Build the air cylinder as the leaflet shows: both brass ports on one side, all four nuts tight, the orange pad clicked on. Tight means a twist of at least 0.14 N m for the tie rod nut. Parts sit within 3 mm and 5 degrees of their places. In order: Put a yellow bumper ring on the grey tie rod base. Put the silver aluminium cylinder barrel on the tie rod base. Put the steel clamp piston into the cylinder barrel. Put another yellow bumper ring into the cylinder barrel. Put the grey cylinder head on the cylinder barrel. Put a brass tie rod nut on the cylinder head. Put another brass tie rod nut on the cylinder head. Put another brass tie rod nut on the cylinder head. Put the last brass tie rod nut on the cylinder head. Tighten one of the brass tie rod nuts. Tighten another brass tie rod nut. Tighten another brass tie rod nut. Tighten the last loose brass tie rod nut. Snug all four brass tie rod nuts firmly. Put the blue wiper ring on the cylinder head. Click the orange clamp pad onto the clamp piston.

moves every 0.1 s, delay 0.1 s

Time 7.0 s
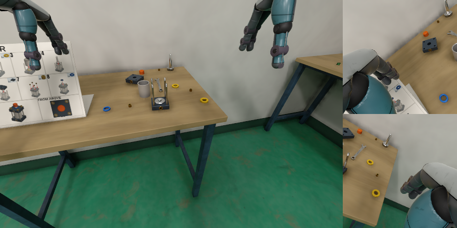C538 R559526348500600501491499600119t521487652i530630654m506630655e644547295 L414533363500600500508500400119t521513652i530370654m506370654e365564284

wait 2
R499500499500500501500
R498501499499500502500
R496502498499501503500e503499497
R494502497498501505500e504498496
R493502495497501507500e504498495
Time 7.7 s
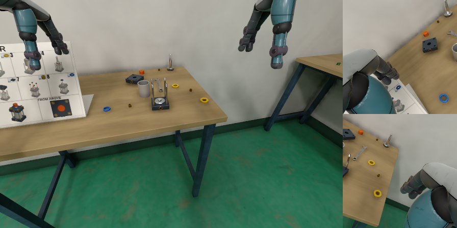C538 R558526347497600500491500600119t521487652i530630654m506630655e644547295 L414533363500600500508500400119t521513652i530370654m506370654e365565284

R492502494496501508500e506500494
R490503493496502509500e508499492
R488503492495503511500e507498492
R487503490493503513500e507498491
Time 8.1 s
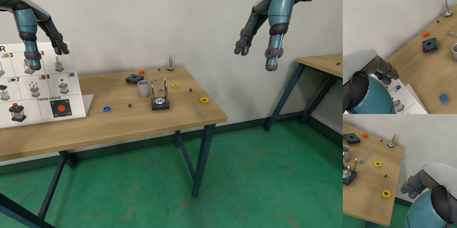C538 R554527345487599495493504600119t521487652i530630654m506630655e647546292 L414533363500600500508500400119t521513652i530370654m506370654e365564284

R486502489492504514500e510500489
R485502487491505515500e509499489
R484500485489506517500e511500487
R484499483487506518500e512498485
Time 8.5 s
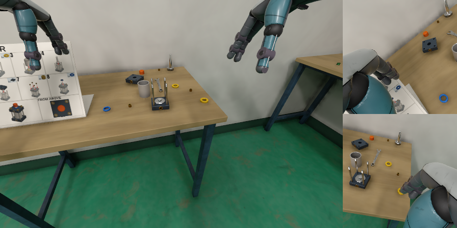C538 R547528340468594486497514599119t521487652i530630654m506630655e650546289 L414533363500600500508500400119t521513652i530370654m506370654e365565284

R483497482485507519500e514498483
R483494481483508520500e514497482
R483492480481510521500e513498482
R484489479479511522500e514499480
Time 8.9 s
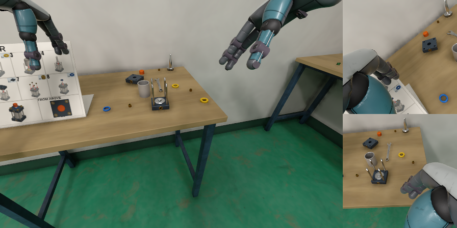C538 R539526332443578473501533594119t521487652i530630654m506630654e654544283 L414533363500600500508500400119t521513652i530370654m506370654e365564284

R485487479476512523500e514497478
R487483480473512523500e514498478
R488480482471513523500e513496478
R490477484468514523500e513496477
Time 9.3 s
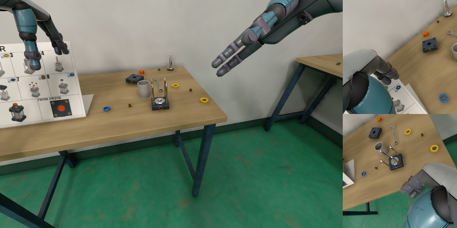C538 R531519323419546464500562578119t521486652i530630654m506630654e660543274 L414533363500600500508500400119t521513652i530370654m506370654e365565284

R493475486465515523500e513498476
R495474489462515523500e513498475
R497473492459515523500e512497475
R498473496456514523500e511497476
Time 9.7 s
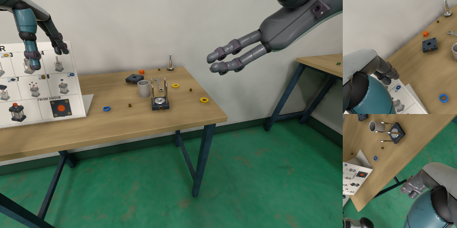C538 R527507317404500472488590542119t521486652i530630654m506630654e665542265 L414532363500600500508500400119t521513652i530370654m506370654e365564284

R500475501453513523500e510497477
R501477506450512523500e509498479
R502478510448511523500e507500483
R503480513446510524500e506500484
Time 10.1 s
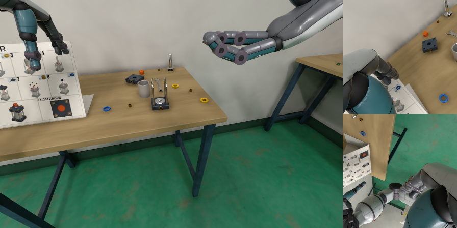C538 R527495319408460505460590485119t521486652i530630654m506630654e669541256 L414533363500600500508500400119t521513652i530370654m506370654e365565284

R503482517446509524500e504499488
R504482521446508525500e503498491
R505482523447506525500
R506482525448506526500
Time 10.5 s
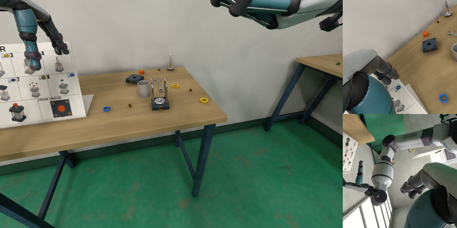C538 R529487327428454552431540439119t521486652i530630654m506630654e670540251 L414533363500600500508500400119t521513652i530370654m506370654e365565284

R508482526451506526500
R509483525454506525500
R510485525457506524500
R511488525459507522500
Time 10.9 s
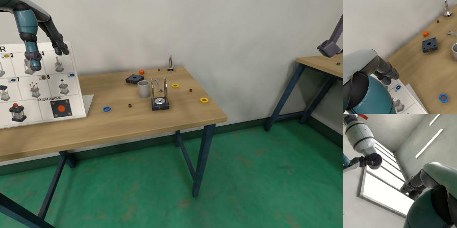C538 R533481339446480582425468442119t521486652i530630654m506630654e670540252 L414533363500600500508500400119t521513652i530370654m506370654e365565283

R512492525462508520500e497495508
R514496525465509518500e495497511
R515505526467510515500e497499510
R517507525470512512500
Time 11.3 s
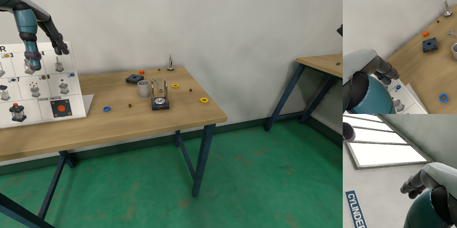C538 R538480349456514589437425481119t521486652i530630654m506630654e669537255 L414533363500600500508500400119t521513652i530370654m506370654e365565284

R518512522472512509500
R518515519474512507500
R518517516475512504500
R518519512476512502500
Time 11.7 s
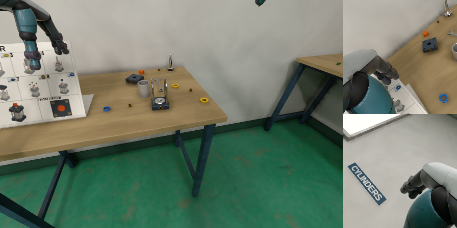C538 R545484357464541584447417518119t521486652i530630654m506630654e668535258 L414533363500600500508500400119t521513652i530370654m506370654e365564284

R517520507476511500500
R516521503477510499500
R514520498478509499500e497491508
R513520494479508498500e497490506 Le500499500
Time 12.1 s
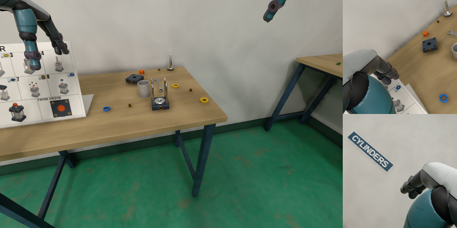C538 R552493361475567570456427553119t521486652i530630654m506630654e666532261 L414533363500600500508500400119t521513652i530370654m506370654e365564284

R512518490480507497500e496490506
R511518488480506497500e496491506
R510515486481505497500e495492508
R510514484482504496500e496492506
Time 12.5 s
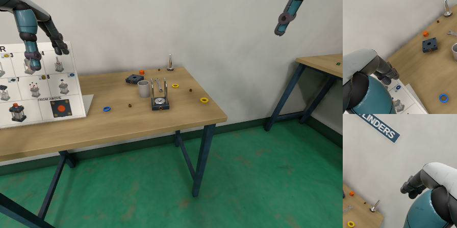C538 R559504357483586547462450578119t521486652i530630654m506630654e665529263 L414533363500600500508500400119t521513652i530370654m506370654e364564284

R509512483484503495500e496492506
R509510483485503495500e496494507
R508508483486503496500e495495508
R507507484487502496500e497494505
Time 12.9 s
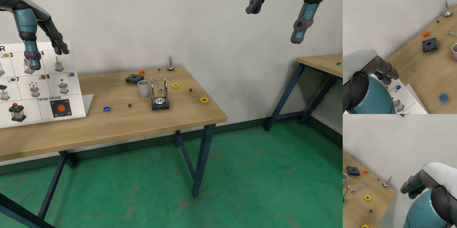C538 R563509349490596527464471589119t521486652i530630654m506630654e664526265 L414532363500600500508500400119t521513652i530370654m506370654e365564284

R507506485489501496500
R506504485490501496500
R506504486491501496500
R505502489492501497500
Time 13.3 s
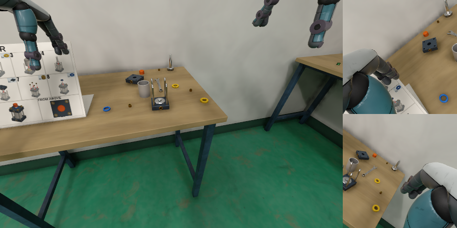C538 R566512342495599513465486593119t521486652i530630654m506630654e663524266 L414533363500600500508500400119t521513652i530370654m506370654e365564283

R504502491494501498500
R503501492495501498500
R503501494496500498500
R502500497
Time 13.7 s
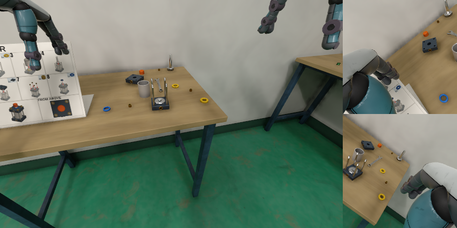C538 R568513337498600503466497594119t521486652i530630654m506630654e663523267 L414533363500600500508500400119t521513652i530370654m506370654e365564283

hold
R500500499
hold
hold
hold
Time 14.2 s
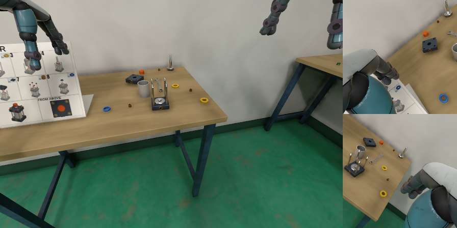C538 R568513336500600500466500594119t521486652i530630654m506630654e662523268 L414533363500600500508500400119t521513652i530370654m506370654e365564284

R500497500 L500497500
R500491499e496502509 L500491499e502494501
R500483499e493501515 L500483499e503486500
R500478499e491496516 L500476499501500500500e503479499
R500473499e489492517 L500472499e504475501
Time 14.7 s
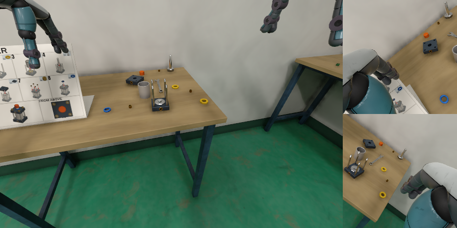C538 R568512336500600501466499594119t521486652i530630654m506630654e661526271 L414532363500600500508500400119t521513652i530370654m506370654e365564285

R500474500e490490514 L500474499e504477501
R500478501e493488510 L500477500e503478500
R500481500e494487507 L500480501e502480499
R499481500e495487506 L500481501e502481499
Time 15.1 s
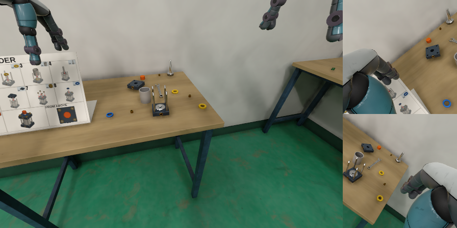C538 R568511338500600501466499594119t521486652i530630654m506630654e657531279 L413530366500600501508501400119t521513652i530370654m506370654e366564287

R500481500e495487506 L500481500e502481499
R500481500e495488506 L500481500e502482499
R500480500e494488507 L500481500e503481499
R500480501e493487507 L500480500e503480499
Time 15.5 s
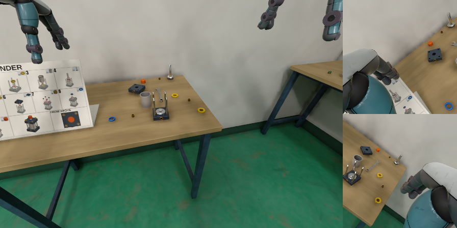C538 R568511340500600500466499594119t521486652i530630654m506630654e655534283 L413530368500600501508501400119t521513652i530370654m506370654e367564289

R500481501e493488507 L500481500e502480498
R500486501e494491505 L500487501e501484496
R499494501e494498506 L500495501499500500500e501491497
Re496501504
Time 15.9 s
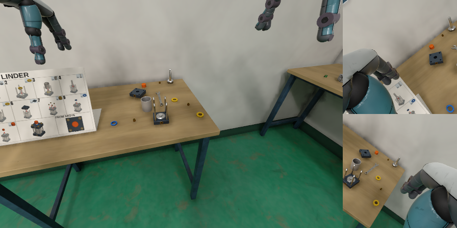C538 R568512343500600500466499594119t521486652i530630654m506630654e652539288 L413532370500600501508501400119t521513652i530370654m506370654e368565290

L500502501
hold
hold
hold
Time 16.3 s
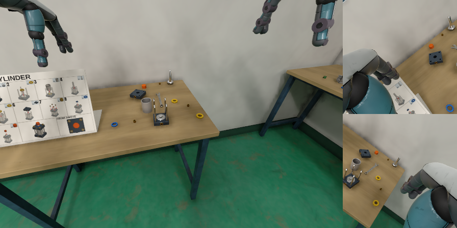C539 R568514343500600500466500594119t521486652i530630654m506630654e652541289 L413533370500600500508500400119t521513652i530370654m506370654e368566290

B503502500
B512506500
B524511500
B535517501
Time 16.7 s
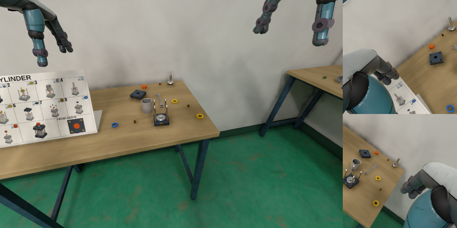C538 R568513343500600501466499594119t521486652i530630654m506630654e651541290 L413532371500600500508500400119t521514652i530370654m506370654e367566291

B544521501
B552525501
R499500502 B558528501
B561530501
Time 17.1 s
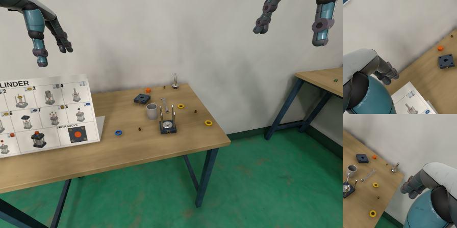C538 R568514343500600501466499594119t521486652i530630654m506630654e652541289 L413533370500600500508500400119t521514652i530370654m506370654e368566290

B562530501
B560529501
B557527501
B551525501
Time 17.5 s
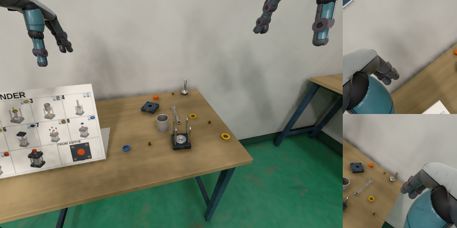C539 R568514343500600500466500594119t521486652i530630654m506630654e652541289 L413533370500600500508500400119t521514652i530370654m506370654e368566290

R502499497500500500500 B544521501
R501499497 B534517501
B524512500
B513506500
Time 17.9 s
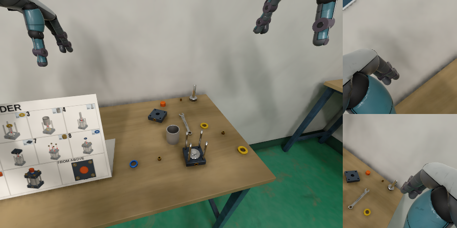C539 R568514343500600500466500594119t521486652i530630654m506630654e652540288 L413533370500600499508499400119t521514652i530370654m506370654e368566289

hold
hold
hold
hold
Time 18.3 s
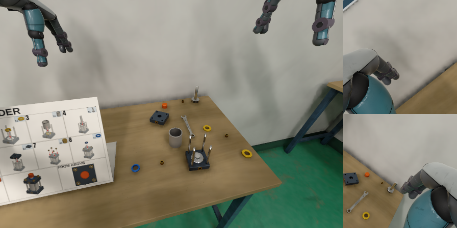C539 R568514343500600500466500594119t521486652i530630654m506630654e652541289 L413533370500600499508499400119t521514652i530370654m506370654e368566289

hold
hold
hold
hold
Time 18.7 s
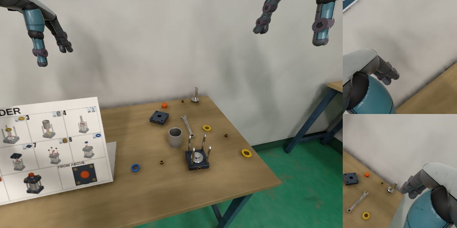C539 R568514343500600500466500594119t521486652i530630654m506630654e652541289 L413533370500600500508500400119t521514652i530370654m506370654e368566290

hold
hold
hold
Ri498500500m500490500
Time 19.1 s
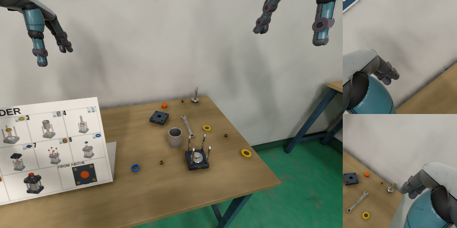C538 R568514343500600500466500594119t521486652i530630654m506630654e651541289 L413533370500600500508500400119t521514652i530370654m506370654e368566290

Ri496500500m500464493
Ri493500499m501437468
Ri494500499m502441448
Rm503464449
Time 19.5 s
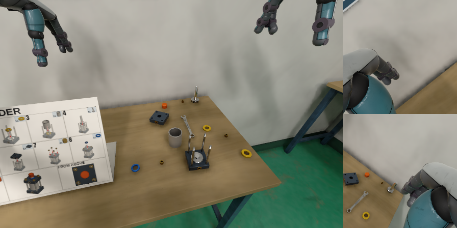C538 R568514343500600500466500594103t521486652i526629653m506590645e651541289 L413533370500600500508500400119t521514652i530370654m506370654e368566290

hold
hold
Rm500499497
Rm500500499
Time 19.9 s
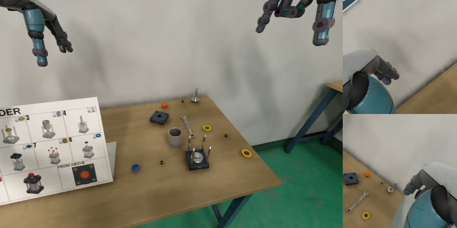C538 R568514343500600500466500594085t521486652i522629653m509554594e651541289 L413533370500600500508500400119t521514652i530370654m506370654e368566290

hold
hold
R501506500500498500500t500502501i499490502e507499491
R502514501500497500500t500506501i499487502e514497481
R505528501500494500500t500509501i500486501e519505473
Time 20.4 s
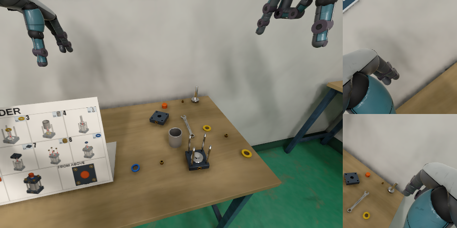C538 R568515343500600500464500593082t522487652i521624654m509554593e652540288 L413533370500600500508500400119t521514652i530370654m506370654e368566290

R507540501500490500500t500511501i500489500
R509552502500487501500t500511501i500489500
R509556503500486501500i500489497
R509559502500486501500t500504498i501489491
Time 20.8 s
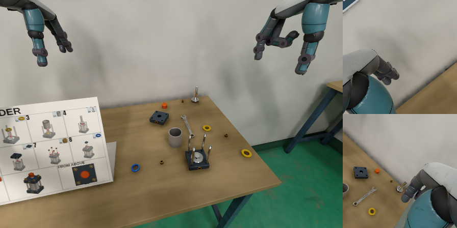C538 R571532344500600500451500587060t522501654i521608654m509554593e660545276 L413533370500600500508500400119t521514652i530370654m506370654e368566290

R509559502500486500500t500506499i501494493
R509559502500486500500t500509500i501496492
R509559503500486501500t500509498i501498494e514500464
R510559503500486501500t500510492
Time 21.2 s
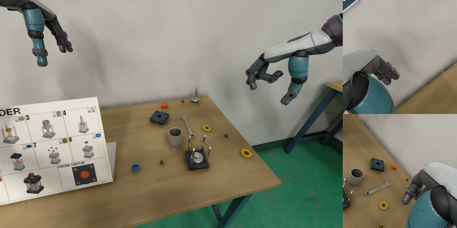C538 R574557345501600500435501576047t522509653i523597644m509554593e667551260 L413533370500600500508500400119t521514652i530370654m506370654e368566290

R510559503500486501500t501509490i500499498
R510559503500486500500t500506500i500495499m500500498
R509559503501486500500t500497503i500500501m500500499
R509559503501486500500t500500496
